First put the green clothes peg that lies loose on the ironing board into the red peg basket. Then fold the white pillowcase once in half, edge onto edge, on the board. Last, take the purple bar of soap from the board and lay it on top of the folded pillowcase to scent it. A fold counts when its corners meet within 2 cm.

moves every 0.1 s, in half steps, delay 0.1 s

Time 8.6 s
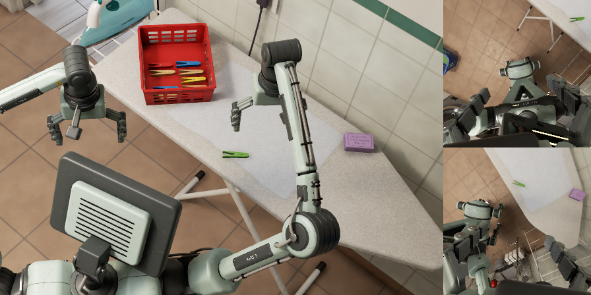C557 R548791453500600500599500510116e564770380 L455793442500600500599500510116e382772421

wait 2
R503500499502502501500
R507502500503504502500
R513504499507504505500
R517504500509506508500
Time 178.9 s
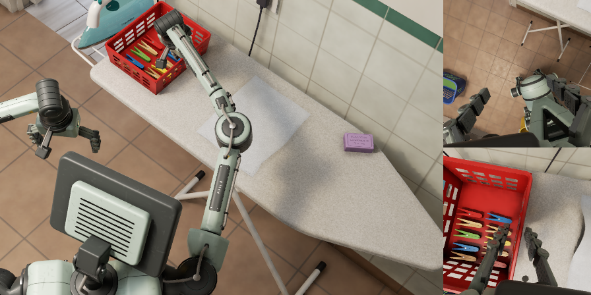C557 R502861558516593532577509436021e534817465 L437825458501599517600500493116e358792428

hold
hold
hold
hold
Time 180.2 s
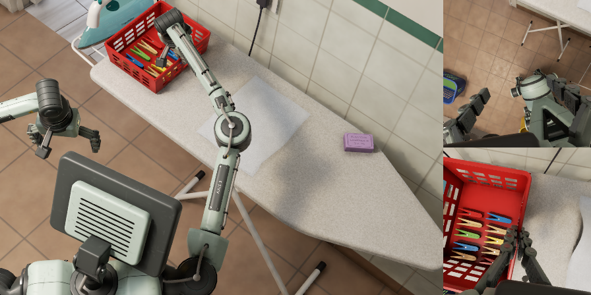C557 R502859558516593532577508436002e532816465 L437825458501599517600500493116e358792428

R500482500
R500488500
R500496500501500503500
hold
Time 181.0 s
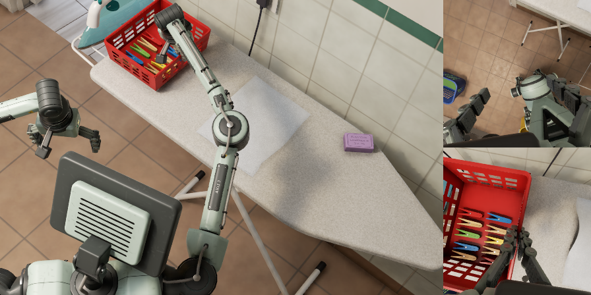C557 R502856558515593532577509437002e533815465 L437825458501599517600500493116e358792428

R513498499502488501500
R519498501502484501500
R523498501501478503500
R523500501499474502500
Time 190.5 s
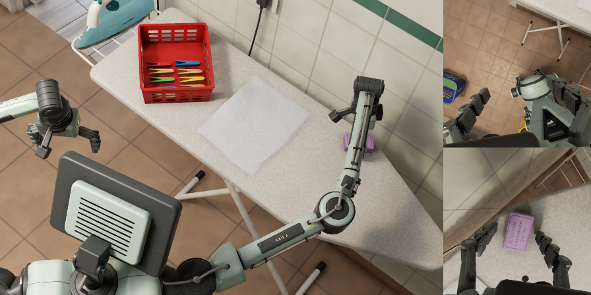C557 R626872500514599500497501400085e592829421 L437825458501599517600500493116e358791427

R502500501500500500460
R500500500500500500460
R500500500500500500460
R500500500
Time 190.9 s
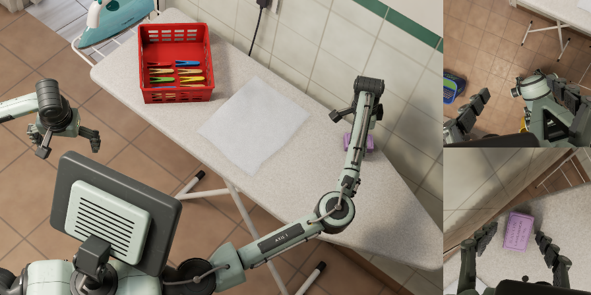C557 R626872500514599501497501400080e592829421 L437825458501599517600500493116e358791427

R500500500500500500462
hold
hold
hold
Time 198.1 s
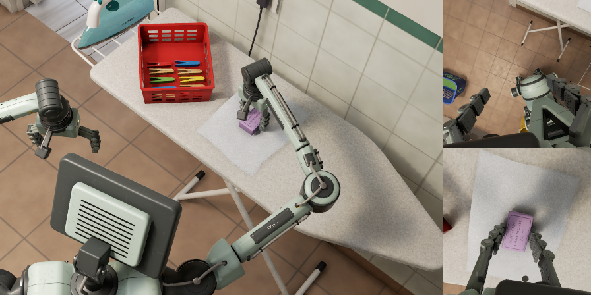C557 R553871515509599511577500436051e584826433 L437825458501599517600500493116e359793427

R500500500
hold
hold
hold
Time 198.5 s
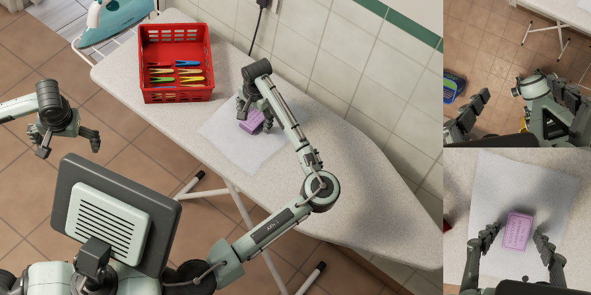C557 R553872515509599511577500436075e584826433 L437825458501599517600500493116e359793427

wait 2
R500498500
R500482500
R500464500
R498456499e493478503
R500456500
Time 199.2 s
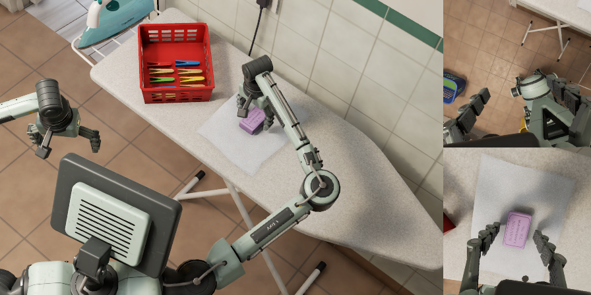C557 R553866515509599511577501436075e583823433 L437825458501599517600500493116e359793427

R502456501
R500458500
R500472500
hold
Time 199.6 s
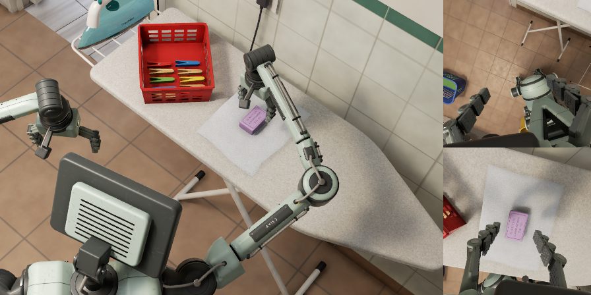C557 R553857515509599511577501436075e581820434 L437825458501599517600500493116e359792427

hold
hold
hold
R496480492500500500540
R491458484500500500540
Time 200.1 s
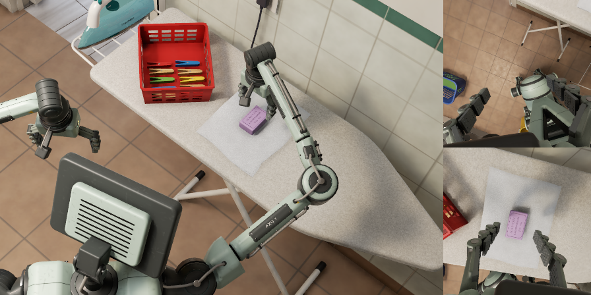C557 R553856515509599511577500436075e581820434 L437825458501599517600500493116e359792427

R490446476500500500540
R490446472500500500540
R491446467500500500535
R490448462e503476485
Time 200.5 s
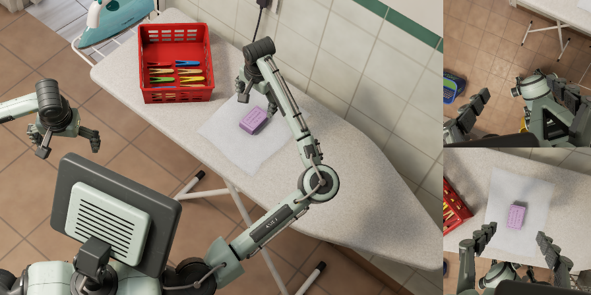C557 R551844510509599512577501436101e581817432 L437825458501599517600500493116e359792427

R490450454e504468476
R491452450e507466468
R490454444e508466464
R490456440e507466461
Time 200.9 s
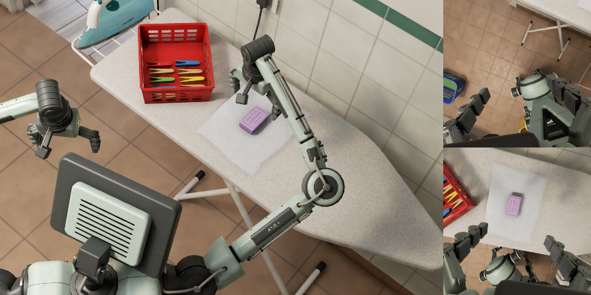C557 R549833499509599512577501436116e583809425 L437825458501599517600500493116e358792427

R492460438e510470458
R492464438
R492470438e509482462
R493476439e507476454
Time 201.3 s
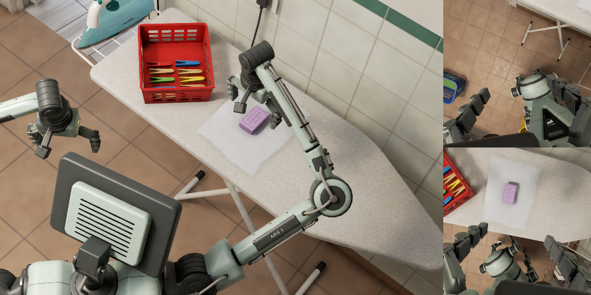C557 R547825485509599512577501436116e586804416 L437825458501599517600500493116e358792427

R494480442e506478456
R495486451e505484462
R498492472
hold
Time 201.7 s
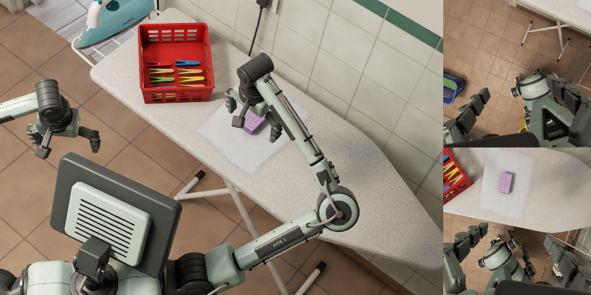C557 R545821473509599512577501436116e587801408 L437825457501599517600500493116e358792427

hold
hold
hold
hold
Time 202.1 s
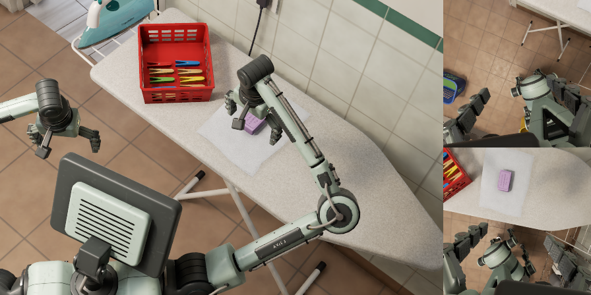C557 R545821473509599511577500436116e587801408 L437825458501599517600500493116e359792427

hold
hold
hold
hold
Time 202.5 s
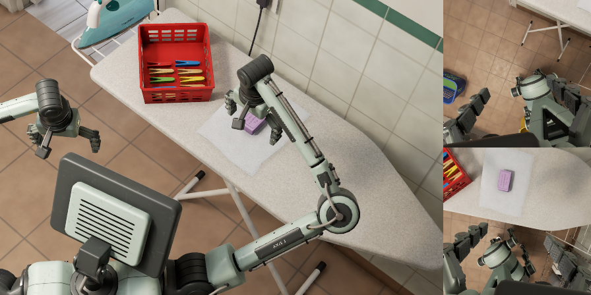C557 R545821473509599511577500436116e587801408 L437825458501599517600500493116e358792427

hold
hold
hold
hold
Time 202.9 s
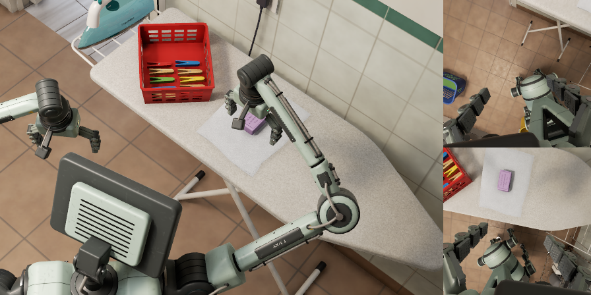C557 R545821473509599511577500436116e587801408 L437825458501599517600500493116e358792427

done
